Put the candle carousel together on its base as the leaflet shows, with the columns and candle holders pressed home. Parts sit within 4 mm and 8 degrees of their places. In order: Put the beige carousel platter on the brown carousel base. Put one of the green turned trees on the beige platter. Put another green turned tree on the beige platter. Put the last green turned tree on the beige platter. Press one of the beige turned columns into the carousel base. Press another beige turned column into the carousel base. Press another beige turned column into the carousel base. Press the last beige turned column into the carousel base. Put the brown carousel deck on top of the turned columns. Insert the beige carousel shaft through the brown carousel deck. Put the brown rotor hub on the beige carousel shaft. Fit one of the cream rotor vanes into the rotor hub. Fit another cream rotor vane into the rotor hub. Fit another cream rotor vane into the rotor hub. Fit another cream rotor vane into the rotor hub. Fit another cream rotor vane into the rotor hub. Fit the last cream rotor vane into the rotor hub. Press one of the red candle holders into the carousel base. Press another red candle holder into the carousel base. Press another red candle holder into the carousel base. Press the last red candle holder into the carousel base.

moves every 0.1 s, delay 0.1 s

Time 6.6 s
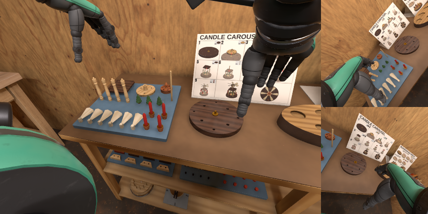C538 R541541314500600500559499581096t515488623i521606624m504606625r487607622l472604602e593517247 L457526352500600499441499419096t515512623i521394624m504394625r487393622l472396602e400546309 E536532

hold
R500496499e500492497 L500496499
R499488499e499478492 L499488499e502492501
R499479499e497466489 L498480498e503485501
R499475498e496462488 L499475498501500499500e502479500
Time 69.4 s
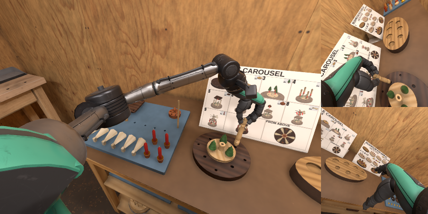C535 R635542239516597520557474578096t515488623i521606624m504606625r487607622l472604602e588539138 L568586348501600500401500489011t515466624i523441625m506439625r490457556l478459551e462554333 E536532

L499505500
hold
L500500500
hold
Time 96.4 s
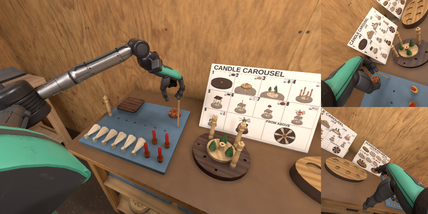C535 R635542239515597520557474578096t515488623i521606624m504606625r487607622l472604602e588539138 L502575377501600501408501462029t515475625i524432625m506431625r490460566l479461559e411542321 E536532

L441502524499498500500
L441503523
L441505523500499501500
L441505523500498501500
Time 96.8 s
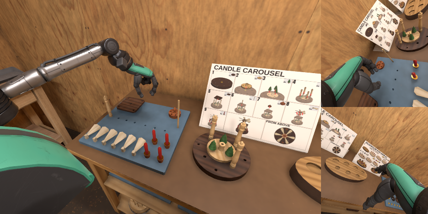C535 R635542239515597521557474578096t515488623i521606624m504606625r487607622l472604602e588539138 L476576387501600501409501459029t515475625i524432625m506431625r490460566l479461559e402536313 E536532

L441506523
L441507523499499501500
L442507523
L443508522500498500500
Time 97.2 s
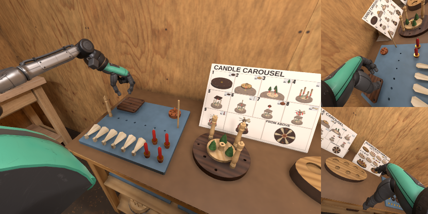C535 R635542239516597521557474578096t515488623i521606624m504606625r487607622l472604602e588539138 L450579397500600500409500458029t515475625i524432625m506431625r490460566l479461559e400535311 E536532

L447509520
L454508518
L466507514
L477506509
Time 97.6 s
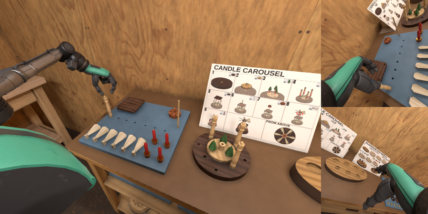C535 R635542239516597521557474578096t515488623i521606624m504606625r487607622l472604602e588539138 L430583405501600500410501456029t515475625i524432625m506431625r490460566l479461559e403538314 E536532

L489503505
hold
L500499500
hold
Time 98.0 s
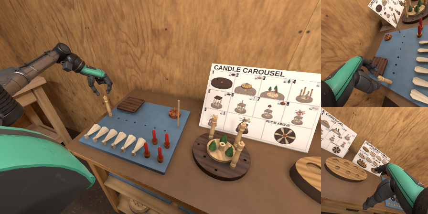C535 R635542239516597520557474578096t515488623i521606624m504606625r487607622l472604602e588539138 L427583406500600500410500456029t515475625i524432625m506431625r490460566l479461559e405539316 E536532

hold
hold
L500509501
L501518501
L501519501
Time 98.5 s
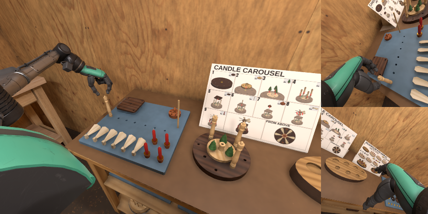C535 R635542239516597520557474578096t515488623i521606624m504606625r487607622l472604602e588539139 L427586406500600500410500456029t515475625i524432625m506431625r490460566l479461559e405540316 E536532

L500514501
L500507500
hold
hold
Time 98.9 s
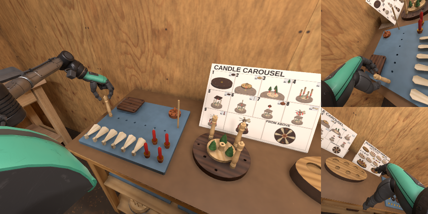C535 R635542239516597520557474578096t515488623i521606624m504606625r487607622l472604602e588539138 L427591406500600500410500456029t515475625i524432625m506431625r490460566l479461559e405541316 E536532

hold
L500500501499499500500t500496500i499502500m500503500
L500501501t500494500i499508500m500508500
L500501500500500500500t500494500i500510500m500511500
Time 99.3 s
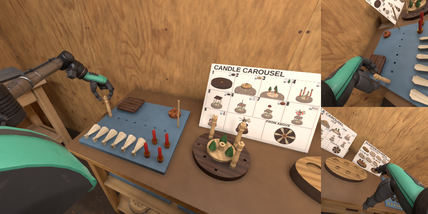C535 R635542239516597520557474578096t515488623i521606624m504606625r487607622l472604602e588539138 L427591407500600499410500455023t515472625i524434625m507434625r490460566l479461559e406541316 E536532

L500500500t500494500i500504500m500505500
Lt500495500i500504500m500504500
Lt500497499i500501500
Lt501494498i499504499m500504498r500500498l500500499
